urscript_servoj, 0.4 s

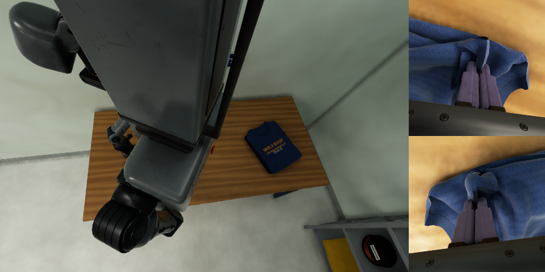R joints 51 7 -107 56 -58 -16 14, 369 -75 52, -13 -5 -99, -80 -58 13, 5. L joints -17 -7 -20 86 16 -74 -51, 263 65 53, -9 -11 -99, 80 59 -14, 5. Torso joints 689. Base. Camera -116 201 1271, 10 -44 -89, -93 -37 8
servoj([0.8977, 0.1244, -1.8761, 0.9812, -1.0037, -0.2834, 0.2482]) # right
rq_move(240) # right
servoj([-0.2995, -0.1182, -0.3509, 1.4978, 0.2825, -1.2911, -0.8905]) # left
rq_move(241) # left
set_torso([0.689])
set_base([0.000, 0.000, 0.0000])

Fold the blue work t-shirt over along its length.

servoj([0.8998, 0.1203, -1.8747, 0.9767, -1.0079, -0.2808, 0.2479]) # right
rq_move(248) # right
servoj([-0.2978, -0.1198, -0.3484, 1.4936, 0.2808, -1.2902, -0.8909]) # left
rq_move(248) # left
